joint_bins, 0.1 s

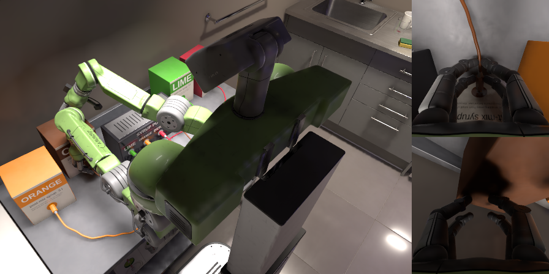R joints -25 50 31 32 158 92 53, 744 136 216, 48 33 -81, -57 82 0, 28, tips 19 -22 147, 18 22 146, -18 22 147, -18 -22 146. L joints -2 13 66 24 130 135 40, 580 181 57, -7 0 -100, 3 100 -1, 2, tips 19 8 148, 18 -10 147, -18 -14 146, -18 13 146. Torso joints 704. Base. Camera -215 408 1025, 45 -51 -73, -72 -70 4

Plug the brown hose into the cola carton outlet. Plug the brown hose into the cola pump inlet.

128 127 127 128 129 126 129 56 128 128 128 128 128 128 128 128 128 128 128 128 128 129 127 128 128 128 128 0 128 128 128 128 128 128 128 128 128 128 128 128 128 128 128 128
